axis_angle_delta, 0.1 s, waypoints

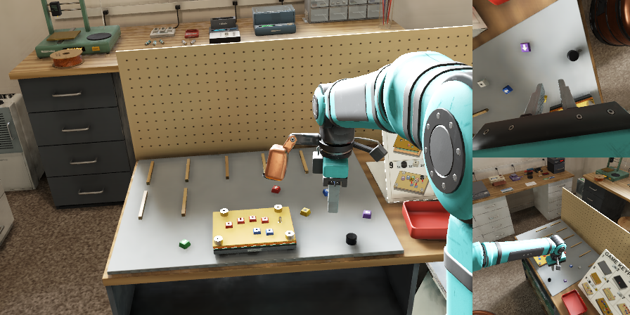R 686 -228 809, 1 1 -100, -83 56 0, 28. Base. Camera -30 287 1412, 81 -34 -49, -42 -91 -6

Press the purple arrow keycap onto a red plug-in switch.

position: -0.9 -5.6 -0.5; rotation: -0.07 0.10 -0.99 3.3
base: 0.0 0.0 0.0
